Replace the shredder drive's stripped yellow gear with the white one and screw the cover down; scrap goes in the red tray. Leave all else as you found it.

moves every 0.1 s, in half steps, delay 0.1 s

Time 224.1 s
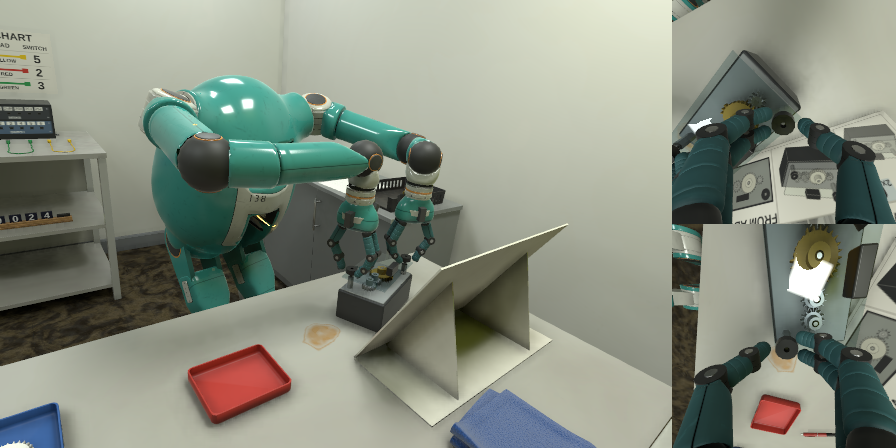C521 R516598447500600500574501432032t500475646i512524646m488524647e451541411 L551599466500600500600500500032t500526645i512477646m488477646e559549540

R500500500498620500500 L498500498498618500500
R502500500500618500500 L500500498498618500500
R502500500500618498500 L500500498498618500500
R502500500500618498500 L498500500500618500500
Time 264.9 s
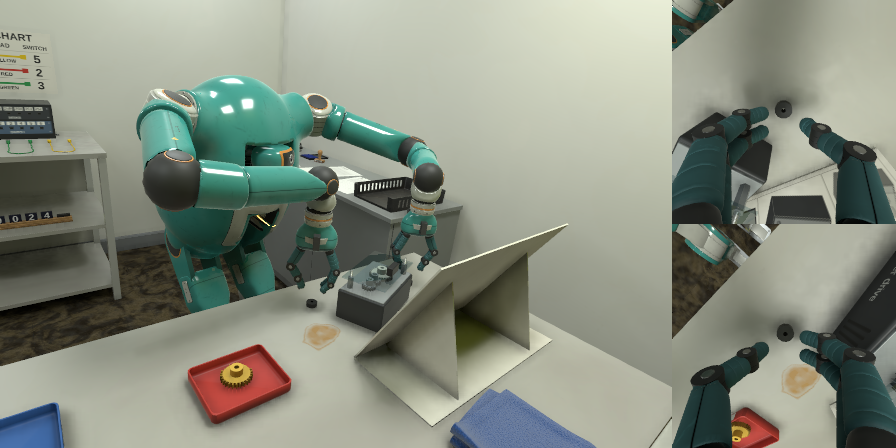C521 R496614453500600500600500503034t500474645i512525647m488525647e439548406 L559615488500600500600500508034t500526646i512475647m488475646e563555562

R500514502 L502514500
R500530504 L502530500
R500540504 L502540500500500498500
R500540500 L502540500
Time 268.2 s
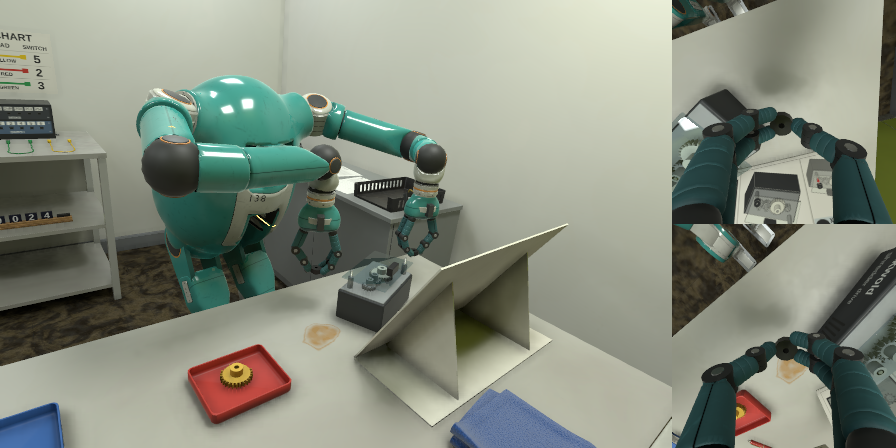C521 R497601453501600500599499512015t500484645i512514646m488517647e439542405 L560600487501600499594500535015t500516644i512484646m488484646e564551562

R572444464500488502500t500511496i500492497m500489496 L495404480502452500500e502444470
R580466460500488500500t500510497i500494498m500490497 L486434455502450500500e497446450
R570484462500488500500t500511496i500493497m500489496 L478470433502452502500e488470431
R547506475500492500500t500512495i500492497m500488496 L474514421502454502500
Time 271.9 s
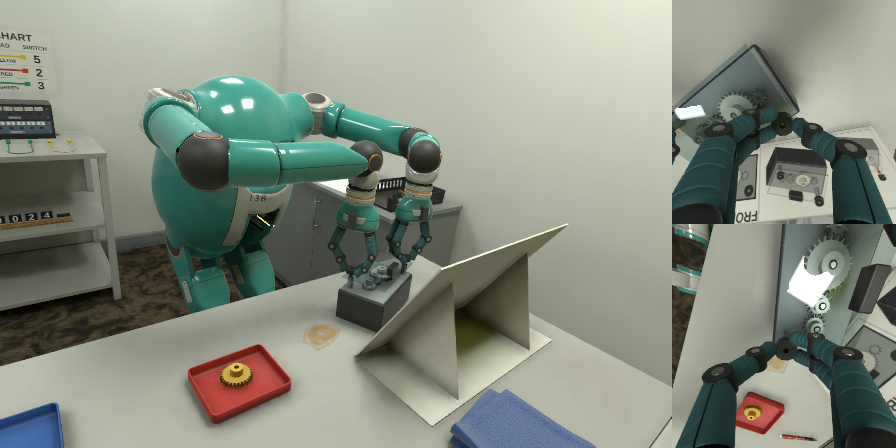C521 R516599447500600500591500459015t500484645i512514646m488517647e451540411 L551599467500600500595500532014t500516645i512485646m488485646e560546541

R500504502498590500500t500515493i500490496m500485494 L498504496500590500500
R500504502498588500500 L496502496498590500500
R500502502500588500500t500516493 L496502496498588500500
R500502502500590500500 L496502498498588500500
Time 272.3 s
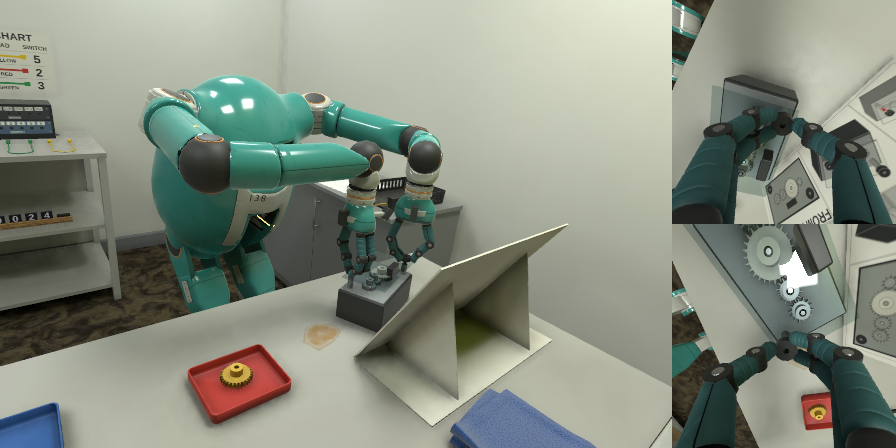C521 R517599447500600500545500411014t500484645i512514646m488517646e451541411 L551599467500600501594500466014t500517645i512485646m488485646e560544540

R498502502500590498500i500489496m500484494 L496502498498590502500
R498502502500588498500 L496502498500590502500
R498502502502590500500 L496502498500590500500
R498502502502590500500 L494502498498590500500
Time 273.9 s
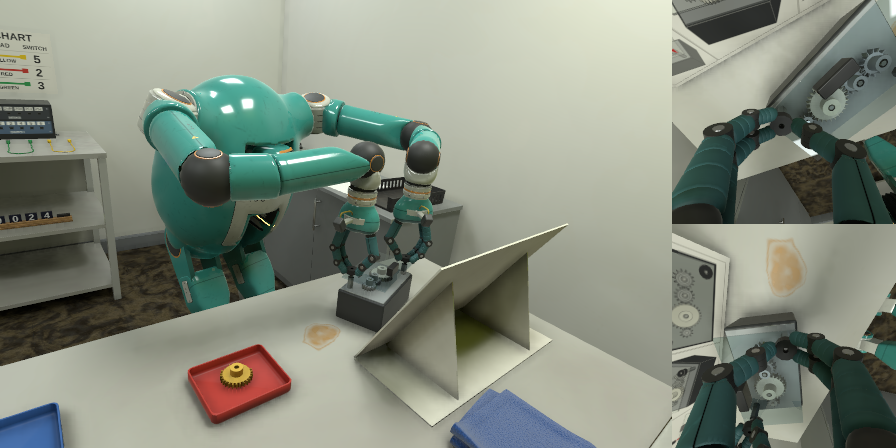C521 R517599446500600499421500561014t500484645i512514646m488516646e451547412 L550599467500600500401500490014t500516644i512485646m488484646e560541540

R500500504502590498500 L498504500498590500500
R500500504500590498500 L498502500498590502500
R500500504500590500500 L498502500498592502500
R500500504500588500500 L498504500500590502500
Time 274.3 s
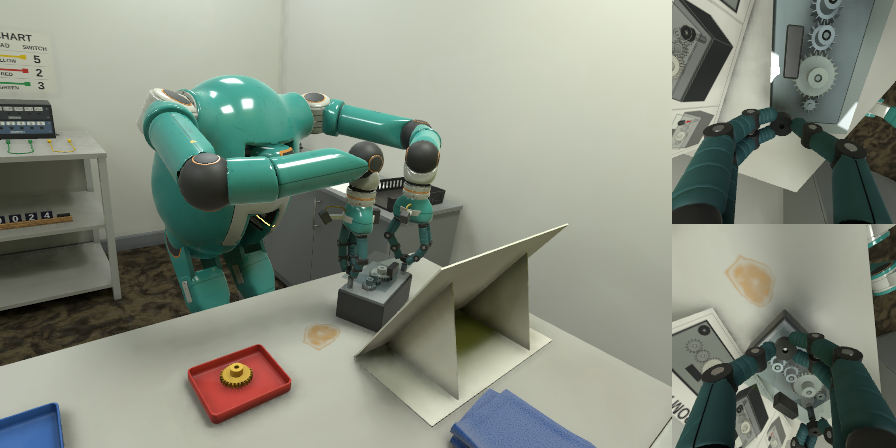C521 R516599446500600500476500597014t500483645i512513646m488516646e450549412 L550599467500600500416500554014t500516645i512485646m488484646e560540541

R500500504500588498500 L498502500500590500500
R500498504500590498500 L498502500498590500500
R500500504500588500500i500491497m500487495 L500504498498588502500
R500500504500558500500 L498504498500560502500
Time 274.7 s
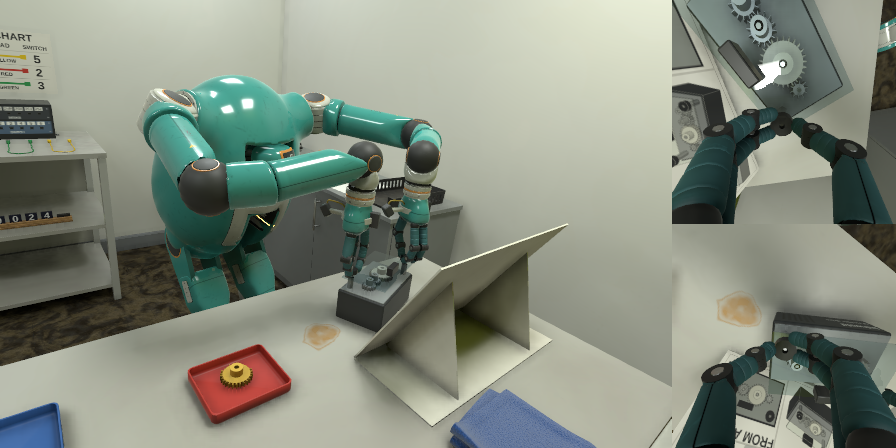C521 R516599446500600500542500591014t500483645i512513646m488516646e450552412 L550599467500600499468501595014t500516645i512485646m488484646e561540541

R502500502500524500500 L498502498500526500500
hold
hold
R500500502500494500500t500510496i500495498m500492497 L498502498500494500500t500491497i500506498m500507498
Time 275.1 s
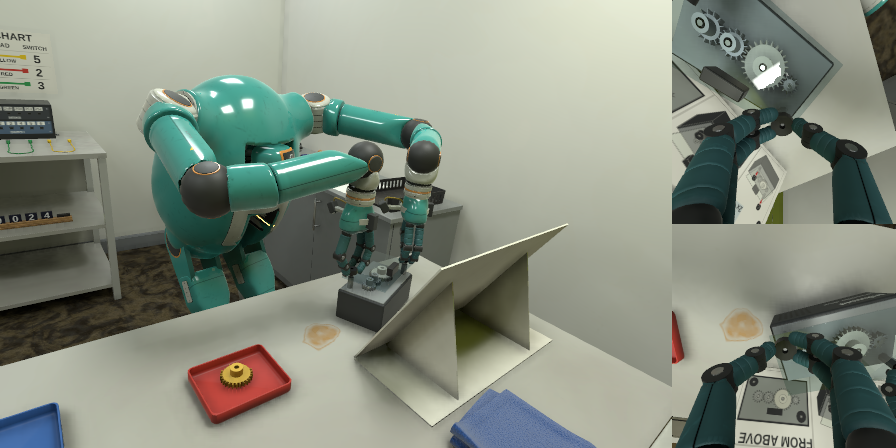C521 R516599446500600500565500576014t500483645i512513646m488516646e451553413 L550599467500600500495500600014t500516645i512486646m488485646e561540541

R500500502500490500500t500502500i500499500m500499500 L498502498500490500500t500498500i500501500m500501500
R502500502500486500500t500499500i500501500m500501500 L496502498500486502500t500501500i500499500m500499500
R502500502500476500500t500498500i500503500m500502500 L496502500502476502500t500502500i500497500m500497500
R502500500500440500500t500497499i500504500m500504500 L496504500502440500500t500503499i500496500m500496500
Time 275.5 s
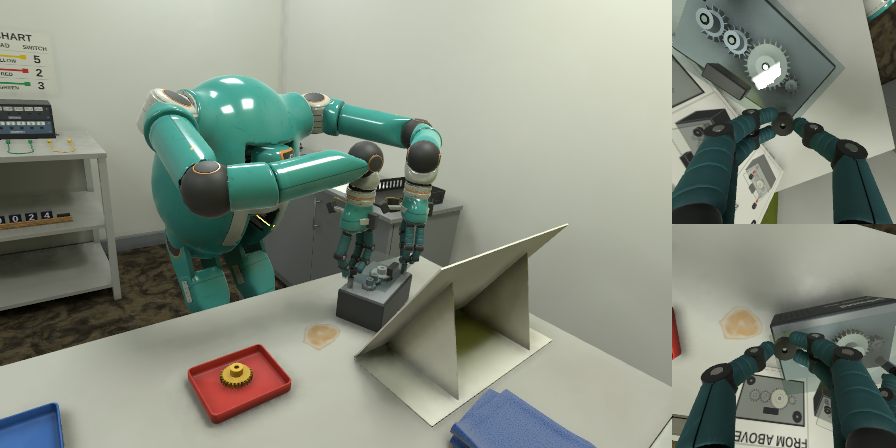C521 R516599446500600500560500580017t500481646i512514646m488517646e451552413 L550599467500600499489501599017t500518645i512485646m488484646e561540541

R502500498500404500500t500495499i500508500m500507500 L498502498502404500500t500506499i500492500m500494500
R502498498502390500500t500493499i500509500 L498500498502388500500t500507500i500491500m500493500
R502498500502386500500 L500500500502386500500t500505501i500494501
R502500500500386500500t500498500m500502500 L500500500502386498500m500497501
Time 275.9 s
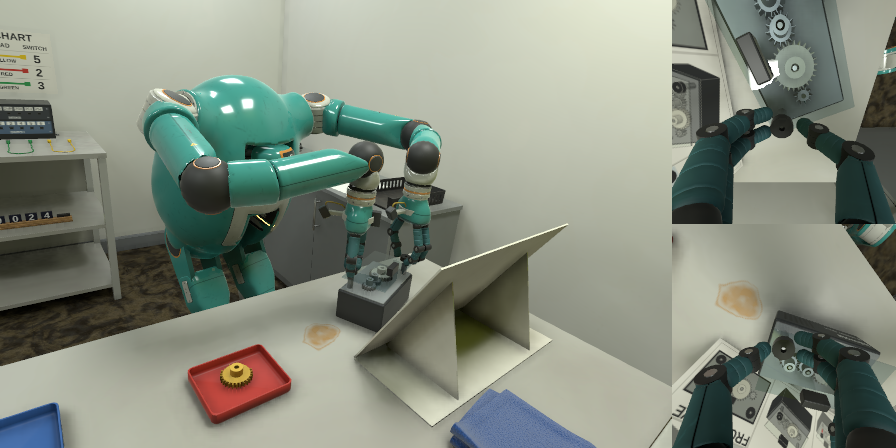C521 R516599446500600500503500600029t500476645i512521646m488523646e451550412 L549599467500600500433500575029t500524645i512478646m488478646e560540541

R500500502500386502500 L500500498502384498500
R502500502500386502500 L500500498500386500500
R502500500500384500500 L502500498500386500500
R500500500500384500500 L502500498502384500500
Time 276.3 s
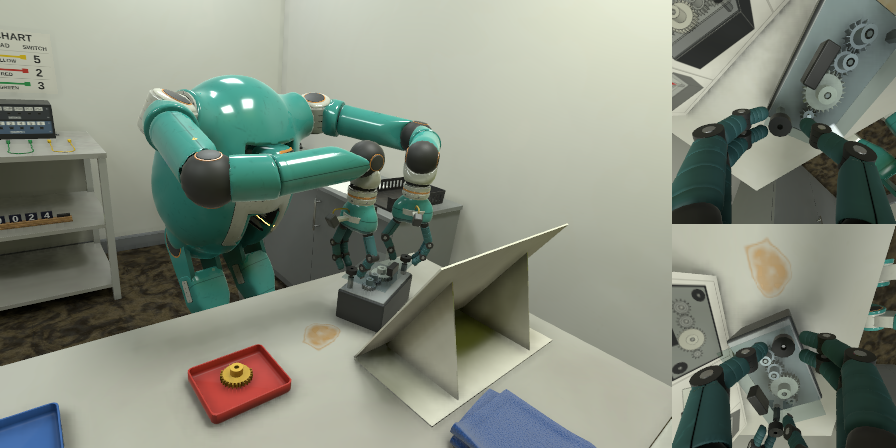C521 R517598447500600500426500568034t500473645i512524646m488524646e451547412 L549599467500600500400500498034t500526646i512475647m488474647e560541541

R500500502502386500500 L500500498502384500500
R500500502502386502500 L500500500502386500500
R500500502500386502500 L500500500502386500500
R500500502500386500500 L502500500502386498500
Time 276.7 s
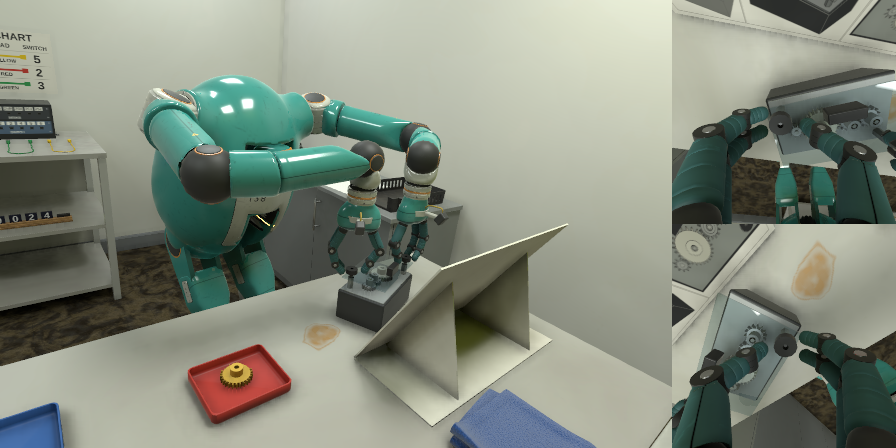C521 R517599447500600500401500487034t500474645i512525646m488525646e451545412 L550599466500600500437500423034t500526646i512475647m488475647e560542540

R498500500500384500500 L502502500502384498500
R498500500500384500500 L502500498502384500500
R498500502502384502500 L502500500502384500500
R498500500502384502500 L502500502502384500500
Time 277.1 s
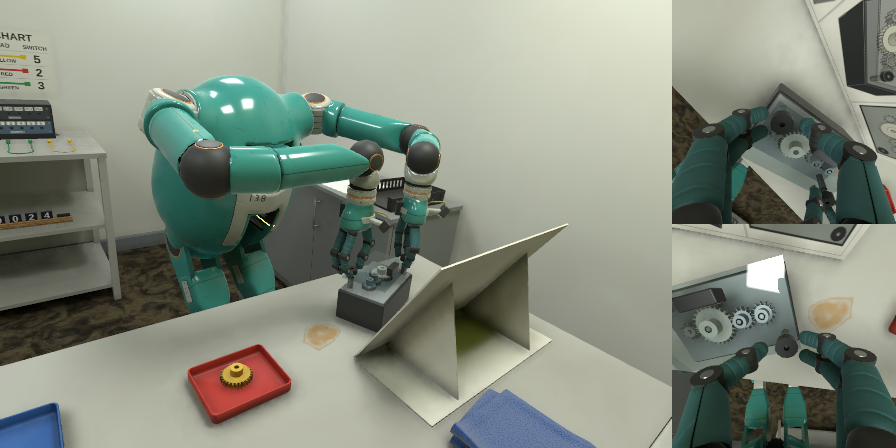C521 R517598447500600500445500416034t500474645i512525646m488525646e451543411 L550599466500600500518500402034t500526646i512475647m488475647e560544540

R498500500500386500500 L500502502502386500500
R498500500500384500500 L500502502502384500500
R500502498500384502500 L500500502502384498500
R500502498500384502500 L502500502502384498500
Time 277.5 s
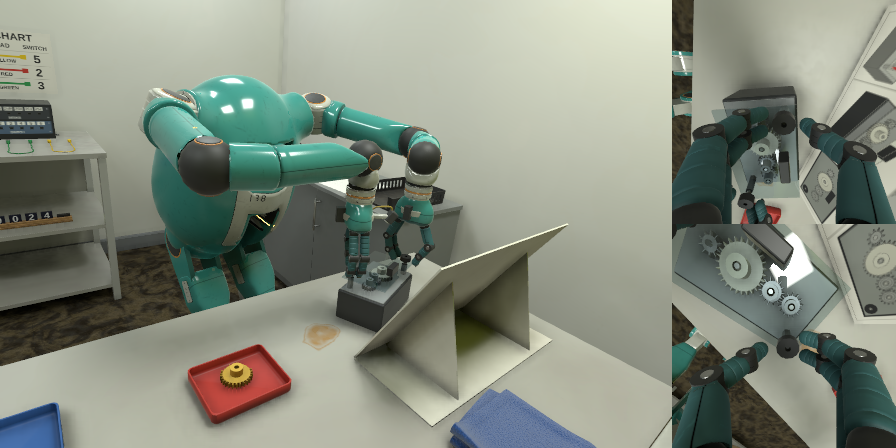C521 R516598447500600500528500404034t500474645i512525646m488525646e451542411 L550599467500600501586500450034t500526646i512475647m488475647e560545540

R498500500502386500500 L502500500502386500500
R498500498502386500500 L500500502500386500500
R500500498500386502500 L498502502502384500500
R500500498500386502500 L498502502502384500500
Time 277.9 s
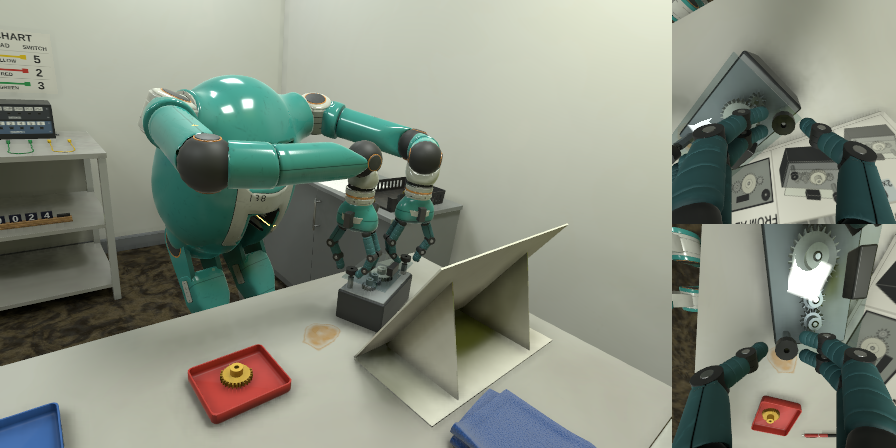C521 R516599447500600500591500459034t500474645i512525646m488525646e450541411 L550599467500600500594500533034t500526646i512475647m488475647e559547541

R500500498500392500500 L500500500502394500500
R500500498500432500500 L500500500500434500500
L500500500500476500500
hold
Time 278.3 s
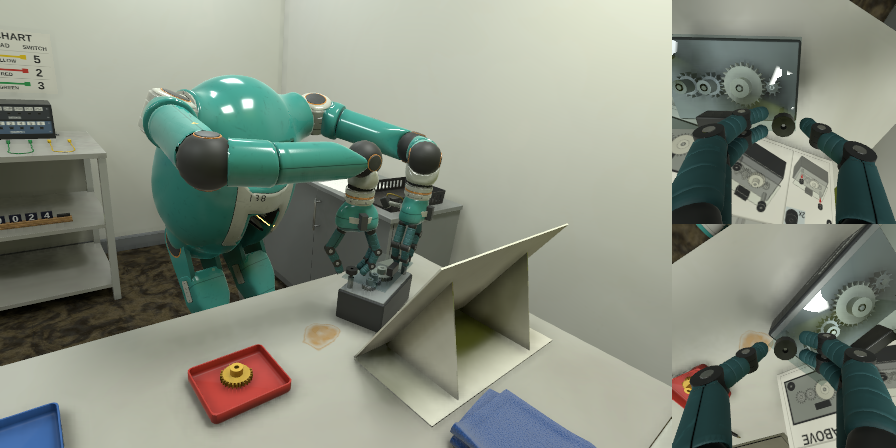C521 R516599447500600500596500529034t500474645i512525646m488525646e450540410 L550599467500600500549500587034t500526646i512475647m488475647e559549541

hold
R500500500500504500500t500503500i500497500m500496500 L498500500500506500500t500495500i500505500m500505500
R500500500500508500500t500511500i500489500m500488500 L498500500500508500500t500488500i500513500m500513500
R502500502500512500500t500511500 L500500502500510500500t500488500
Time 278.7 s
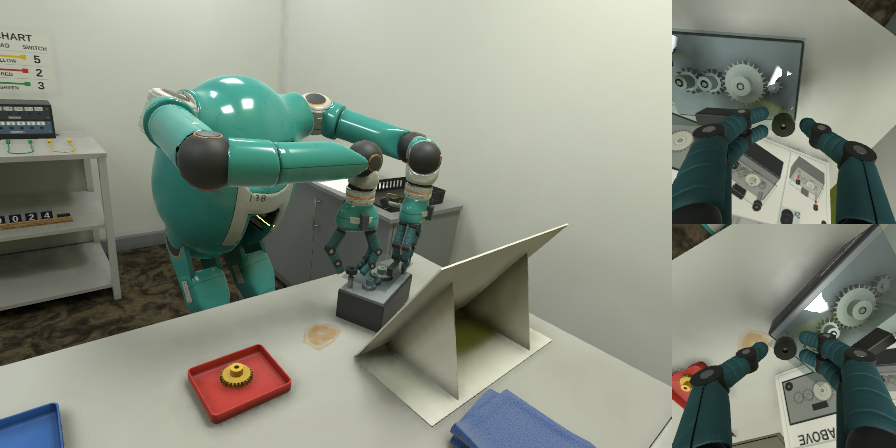C521 R516599447500600500596500529033t500474645i512524646m488524646e451540411 L550599467500600500549500587032t500525646i512476647m488475647e559549541

R502502502500520500500t500503500i500499500m500499500 L502500502500520500500t500495499i500504499m500504499
R500502502500556500500t500502498i500500499m500498498 L500502500498558500500t500493496i500504497m500505497
R500502502500594500500t500508496i500497498m500494497 L500502498498594500500t500488493i500507495m500509495
R500500502500610498500t500513495i500492497m500489496 L500500498498610500500t500487494i500508497
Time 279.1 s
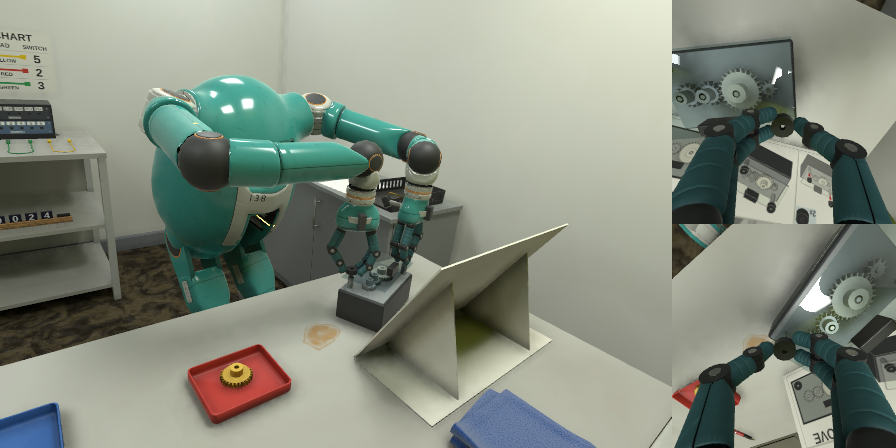C521 R516599447500600500600500507021t500481645i512518646m488518647e451540411 L550599468500600500567500574017t500518646i512484646m488483647e559548541

R502498502500614498500t500511496 L500498498498616500500t500486495i500508498m500510497
R502498502500616498500t500512496i500493498m500488496 L500496496498618500500i500507498m500510497
R502498502500616498500 L498498496498616500500t500486495
R500498502500616500500 L498498496498616500500
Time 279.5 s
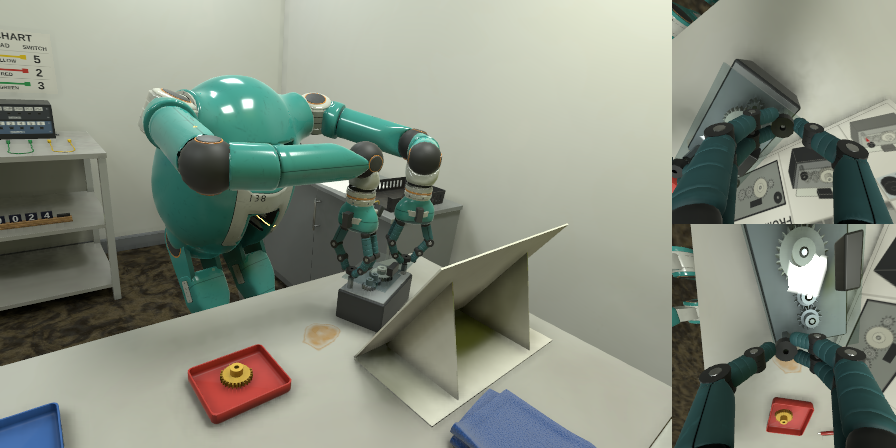C521 R516599447500600500572500430016t500483644i512514645m488517646e451542411 L551600467500600500600500499015t500517645i512486646m488484646e560546541

R500500502500616500500i500493498m500487496 L496498496498616500500
R502500502498616500500 L496498496498614500500
R500500502498616498500 L494498496498616502500
R500500502500614498500 L494498498498616502500
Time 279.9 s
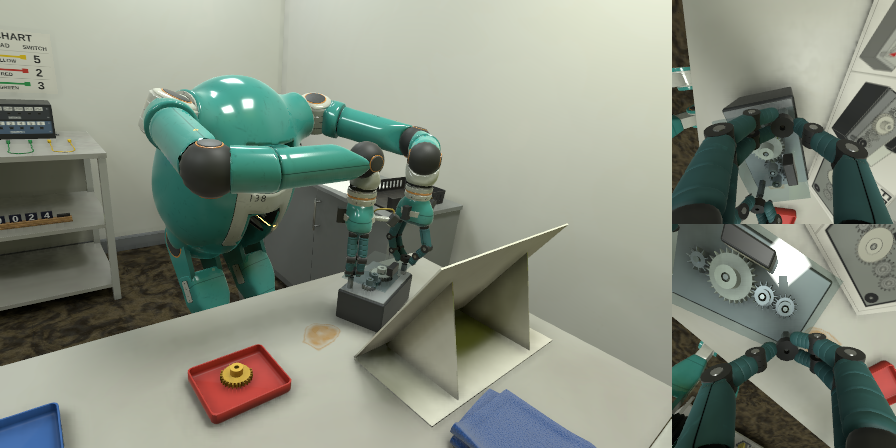C521 R517599447500600500481500402015t500484644i512515645m488518646e451544411 L551600467501600500555500417015t500517645i512486646m488484646e560544540

R500500502500614500500i500491497m500486495 L492498498498616502500
R500500504500616500500 L492498498498618500500
R500500504500614498500 L492498500498616500500
R498500504500616498500 L492498500498616502500
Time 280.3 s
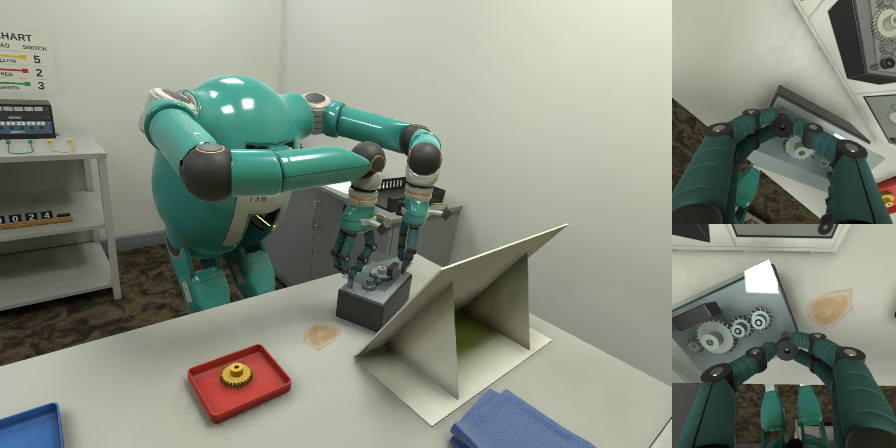C521 R517599446500600499413500450015t500484644i512515645m488518646e451545412 L551600466501600500472501404015t500517645i512485646m488484646e560543540

R498500504500616498500 L492498502498618502500
R500500506500616500500 L494498502498616502500
R500500506500616500500 L494498504498616502500i500509497m500512496
R500500506500616498500 L494498504498616502500
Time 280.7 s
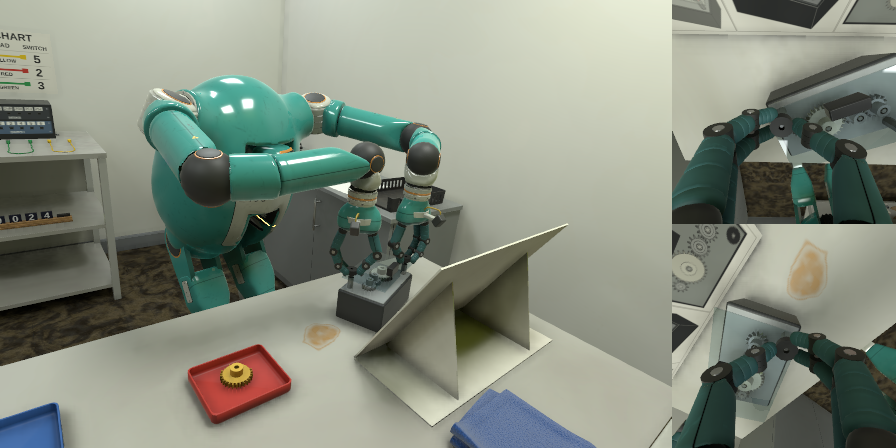C521 R517599446500600499403500524015t500484644i512515645m488517646e451547412 L550600466500600500414500450015t500516645i512485646m488483646e560542540

R500500506500616498500 L496498504498616502500
R500500506500614498500 L498498504498616500500
R502500506500616498500m500488496 L498498504498618500500
R502500506500616498500 L500498504498616502500
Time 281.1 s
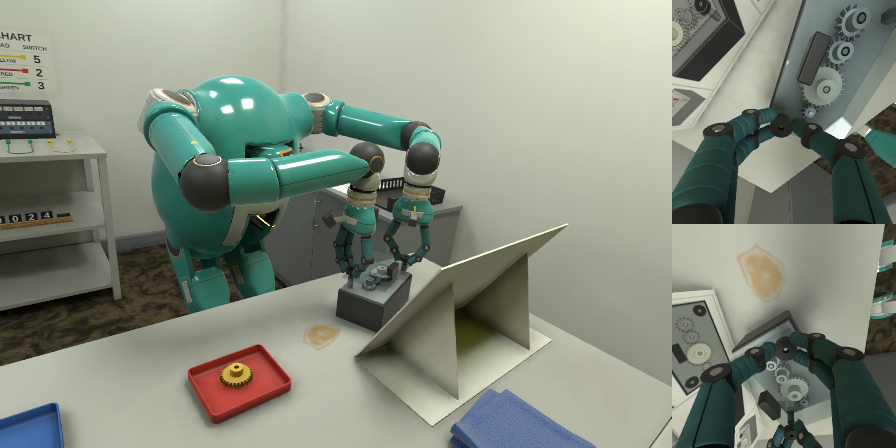C521 R516599446500600500455500589015t500483645i512514645m488516646e451550412 L550600467500600500406500533015t500516645i512485646m488483647e560541541

R502500506500616498500e502506502 L500498502500616502500
R502500504500616498500t500513495i500493497m500490497 L500498502500616500500
R502500504500608500500 L500498502498608500500
R502500504500568500500 L500498500498568502500
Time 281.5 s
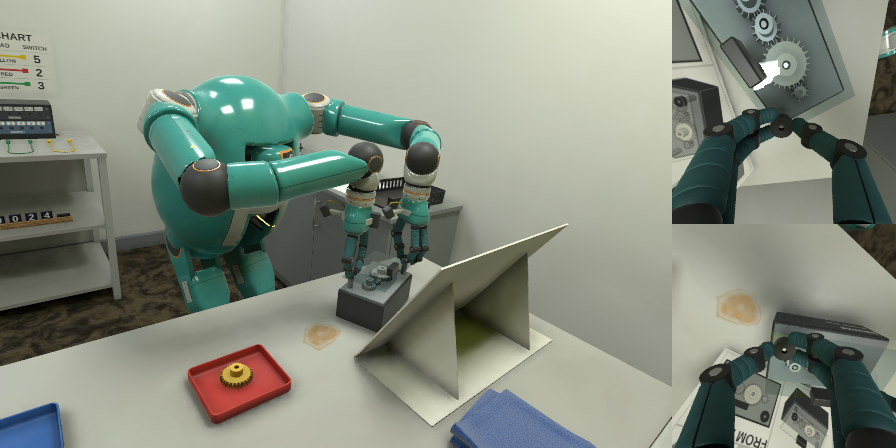C521 R516599446500600500539500592015t500482645i512513645m488515646e451552413 L550600467500600500465500593015t500516645i512485646m488483647e560540541

L500498500500526502500
hold
hold
R500500500500500500500
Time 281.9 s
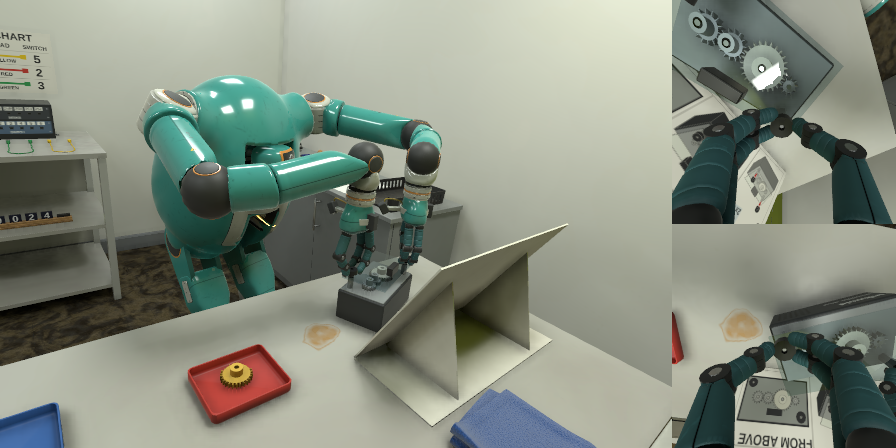C521 R516599446500600500565500576015t500482645i512513645m488516646e451553413 L550600468500600500495500600015t500516645i512486646m488483647e561540541

hold
hold
hold
R500500500
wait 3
Rt500513495 Lt500488495i500507498m500512495
R502500502500496500500t500506498i500497499m500495499 L498498500500496500500t500494498i500503499m500506498
R502500502500492500500t500499500i500501500m500501500 L498498500500492500500t500501500i500500499m500499500
R502500502500486500500t500498500i500502500m500502500 L498498500500486500500t500501500i500498500m500498500
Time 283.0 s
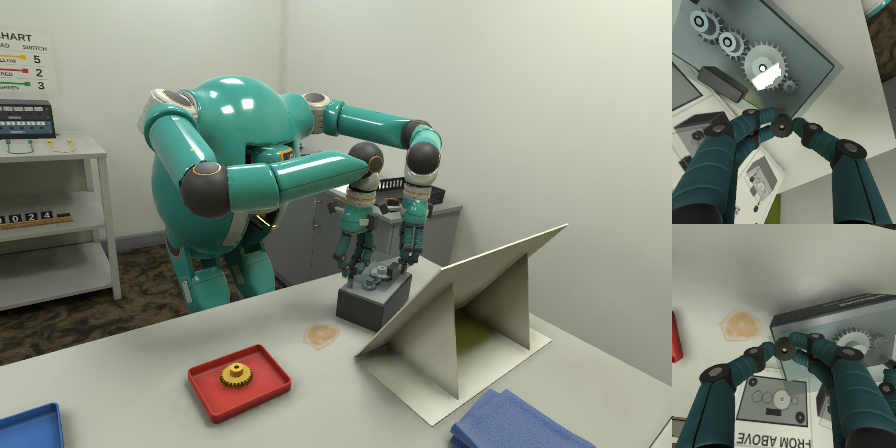C521 R516599446499600500564500577016t500482645i512513645m488516647e451553413 L550600468500600500492500600016t500517645i512485646m488483647e561540541

R502500500500476500500t500498500i500503500m500503500 L498498500500476500500t500502500i500497500m500497500
R502500500500442500500t500497500i500504500m500504500 L500498500502442500500t500503500i500496500m500497500
R502500500500406500500t500494500i500508501m500507500 L500500500502406500500t500507500i500492501m500494500
R502500500502388500500t500494500i500508501 L500500498502388500500
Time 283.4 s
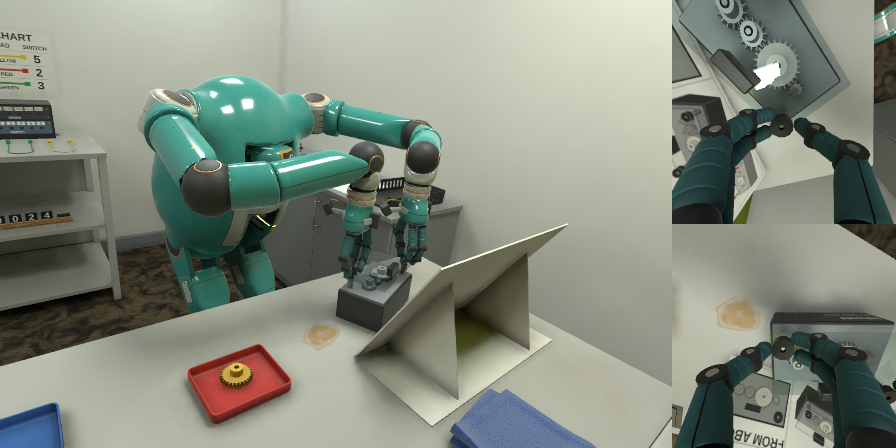C521 R517599447500600500525500597026t500477645i512518645m488520647e451551413 L550599467500600500451500587025t500522645i512480646m488478647e561540541

R502500500502384502500 L500500498502386500500
R502498498500384502500t500499500i500504501m500502500 L500500500502384500500
R502500500500384500500t500501500 L500500500502384498500
R502498502500386500500m500501500 L500500498502386498500i500499500
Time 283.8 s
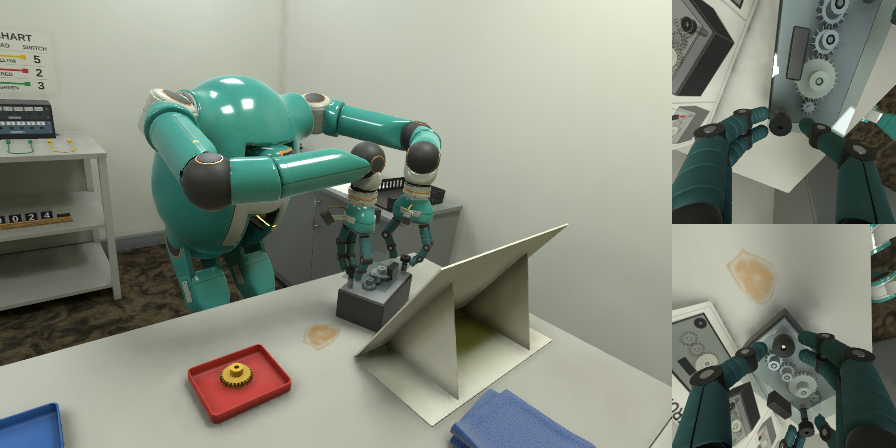C521 R517599446499600500452500587034t500473645i512524646m488524647e451549412 L549599467500600500405500530033t500526645i512476647m488475647e560541541

R500498502500386500500 L500500498502384500500
R500500500500384502500 L500500498502384500500
R500500502502384502500 L500500498502386500500
R500500502502384500500 L502500500502384500500
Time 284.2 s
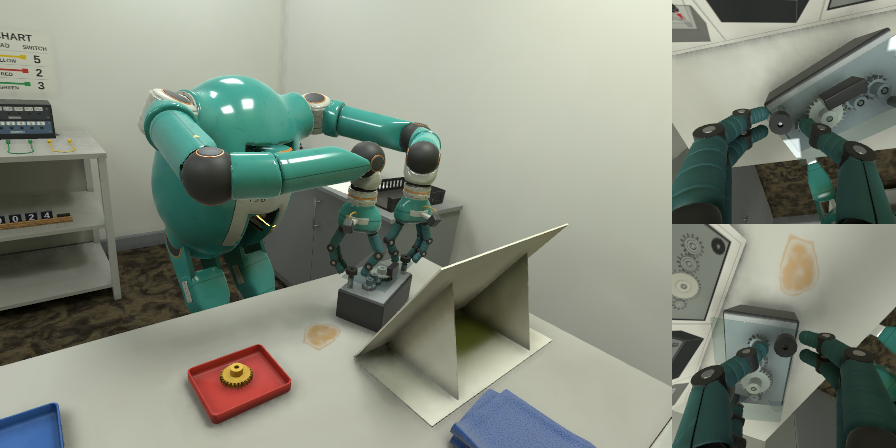C521 R517599447500600500400500509034t500474645i512524647m488525647e452546412 L549599467500600500422500438033t500526645i512475647m488475647e560542540

R500500500500386500500 L502500500502384498500
R500500502500384500500 L502500498502384498500
R500500502500386502500 L502500498500386500500
R498500500500386502500 L502500500500386500500
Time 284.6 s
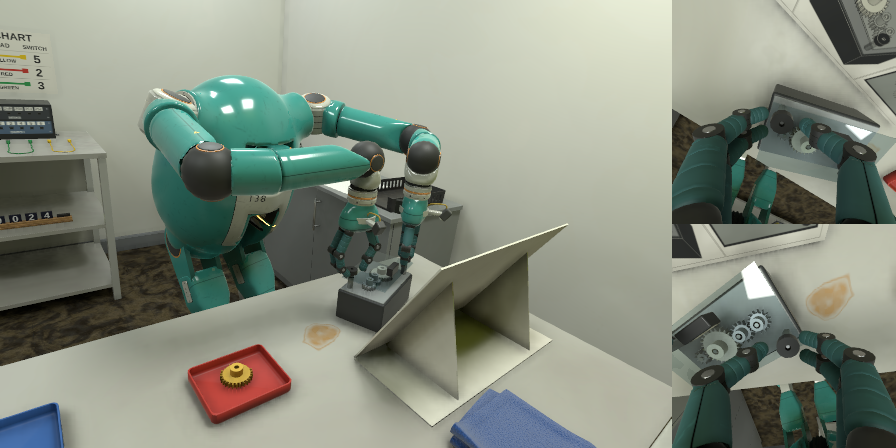C521 R517599447500600500421500438034t500474645i512524647m488525647e452544412 L550599466500600500486500401034t500526645i512475647m488475647e560543540

R498498500502386500500 L502500502502386500500
R498500500502384500500 L500500502502384500500
R498500500500384502500 L500500500502384500500
R498500500500384502500 L502500502502386500500
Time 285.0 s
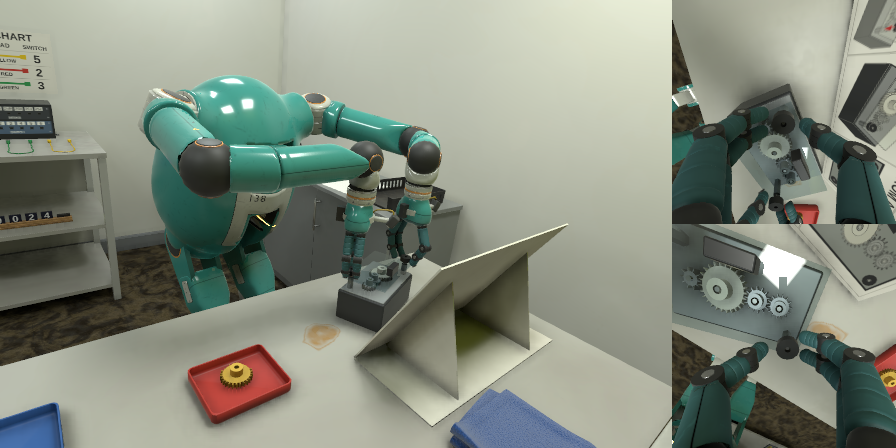C521 R517599447500600500496500400034t500474645i512524647m488525647e451543411 L550599467500600500566500425034t500526645i512475647m488475647e560545541

R500500500502384500500 L502500502502384500500
R498500500502386500500 L500500502502384500500
R498500498500386502500 L500500502502386500500
R498500498500384502500 L500502502502384500500
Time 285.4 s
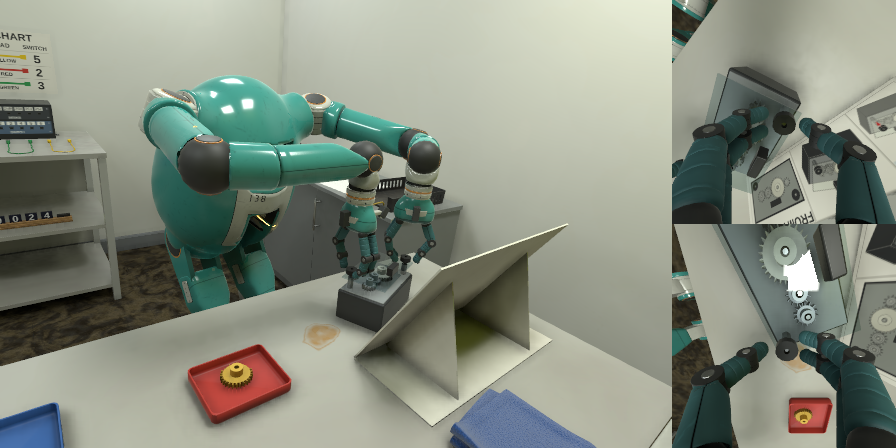C521 R516599447500600500573500432034t500474645i512524647m488525647e451541411 L550599467500600500600500502034t500526645i512475647m488475647e560546541

R500500498500386500500 L500502502502386500500
R500500498500386500500 L498500502502386500500
R500500498500392502500 L498500500502394500500
R502500498502432502500 L500500500502432500500
